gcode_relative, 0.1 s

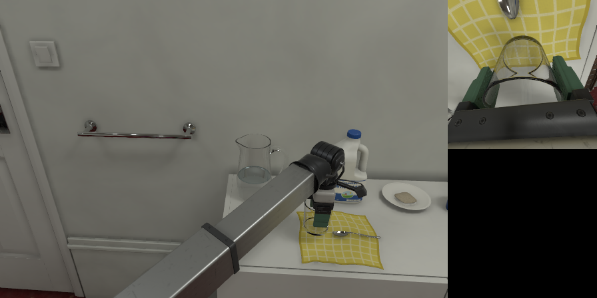R 708 -681 89, 0 1 -100, -100 1 0, 78. Camera -112 -496 759, 86 9 -50, 9 -100 -2

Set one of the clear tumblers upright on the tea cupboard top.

G91 G1 X-3.0 Y20.5 Z-0.1 A0.0 B0.0 C0.0 S67.4
